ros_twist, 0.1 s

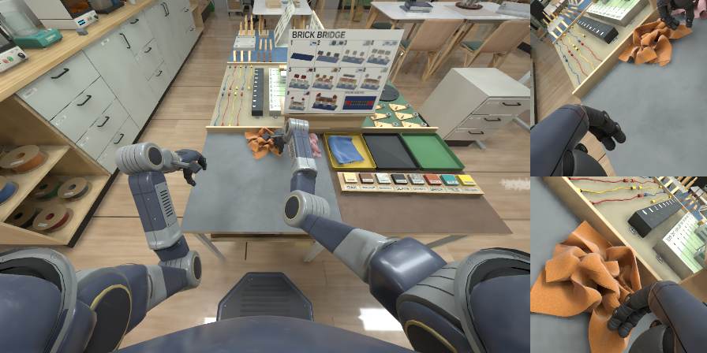R 703 -64 35, 1 0 -100, 97 25 1, 24, tips 15 28 124, 24 66 125, 7 67 125, -10 40 67, -22 39 59. L 470 237 143, 0 1 -100, -98 20 0, 55, tips 15 -12 124, 24 -82 125, 6 -82 125, -10 -40 66, -21 -40 59. Base. Head 0 54. Camera 107 1 643, 58 0 -81, 0 -100 0

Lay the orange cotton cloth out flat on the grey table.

right_twist: {linear: {x: 0.007, y: 0.005, z: -0.052}, angular: {x: 0.00, y: 0.00, z: 0.00}}
right_gripper: {position: 0.024}
right_thumb: {thumb_x: 0.000, thumb_y: 0.000, thumb_z: 0.000}
right_index: {index_x: 0.000, index_y: 0.000, index_z: 0.000}
right_middle: {middle_x: 0.000, middle_y: 0.000, middle_z: 0.000}
right_ring: {ring_x: 0.000, ring_y: 0.000, ring_z: 0.000}
right_little: {little_x: 0.000, little_y: 0.000, little_z: 0.000}
left_twist: {linear: {x: 0.000, y: 0.000, z: 0.000}, angular: {x: 0.00, y: 0.00, z: 0.00}}
left_gripper: {position: 0.055}
left_thumb: {thumb_x: 0.000, thumb_y: 0.000, thumb_z: 0.000}
left_index: {index_x: 0.000, index_y: 0.000, index_z: 0.000}
left_middle: {middle_x: 0.000, middle_y: 0.000, middle_z: 0.000}
left_ring: {ring_x: 0.000, ring_y: 0.000, ring_z: 0.000}
left_little: {little_x: 0.000, little_y: 0.000, little_z: 0.000}
cmd_vel: {linear: {x: 0.000, y: 0.000}, angular: {z: 0.00}}
head: {pan: 0.00, tilt: 0.00}
